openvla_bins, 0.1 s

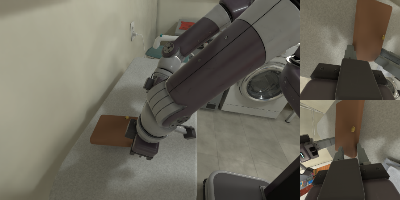R -12 51 524, -40 91 -9, -22 0 97, 43. L -36 129 444, -31 55 77, 18 -76 62, 0. Camera 1314, 3 -78 -62

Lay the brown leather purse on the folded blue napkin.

139 121 137 127 130 129 109 138 121 137 128 131 129 0
